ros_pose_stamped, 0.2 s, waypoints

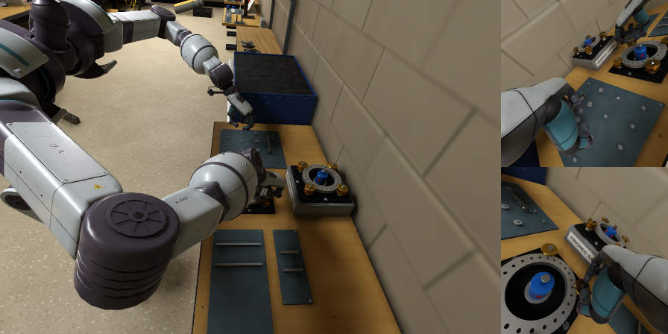R 700 -101 850, -1 -2 -100, 94 35 -1, 8, tips 24 37 133, 27 76 135, 9 55 82. L 603 293 905, 0 0 -100, -91 42 0, 9, tips 24 -37 133, 27 -79 135, 8 -54 93. Base. Camera 548 -707 1554, 9 74 -66, 100 -5 8
right_pose: {position: {x: 0.7001, y: -0.1014, z: 0.8498}, orientation: {x: 0.568, y: 0.823, z: -0.010, w: 0.003}}
right_gripper: {position: 0.0077}
right_thumb: {thumb_x: 0.0235, thumb_y: 0.0374, thumb_z: 0.1329}
right_index: {index_x: 0.0275, index_y: 0.0759, index_z: 0.1355}
right_middle: {middle_x: 0.0089, middle_y: 0.0551, middle_z: 0.0818}
left_pose: {position: {x: 0.6033, y: 0.2934, z: 0.9047}, orientation: {x: -0.538, y: 0.843, z: 0.000, w: 0.000}}
left_gripper: {position: 0.0090}
left_thumb: {thumb_x: 0.0242, thumb_y: -0.0373, thumb_z: 0.1330}
left_index: {index_x: 0.0266, index_y: -0.0792, index_z: 0.1352}
left_middle: {middle_x: 0.0082, middle_y: -0.0543, middle_z: 0.0931}
base: {forward: 0.0000, left: 0.0000, turn_left: 0.000}

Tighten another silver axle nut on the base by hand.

right_pose: {position: {x: 0.7012, y: -0.1004, z: 0.8509}, orientation: {x: 0.443, y: 0.896, z: -0.004, w: -0.005}}
right_gripper: {position: 0.0066}
right_thumb: {thumb_x: 0.0240, thumb_y: 0.0385, thumb_z: 0.1329}
right_index: {index_x: 0.0275, index_y: 0.0760, index_z: 0.1355}
right_middle: {middle_x: 0.0089, middle_y: 0.0551, middle_z: 0.0889}
left_pose: {position: {x: 0.6035, y: 0.2938, z: 0.9040}, orientation: {x: -0.537, y: 0.843, z: 0.000, w: 0.000}}
left_gripper: {position: 0.0089}
left_thumb: {thumb_x: 0.0243, thumb_y: -0.0366, thumb_z: 0.1333}
left_index: {index_x: 0.0266, index_y: -0.0790, index_z: 0.1352}
left_middle: {middle_x: 0.0080, middle_y: -0.0544, middle_z: 0.0930}
base: {forward: 0.0001, left: 0.0001, turn_left: 0.000}
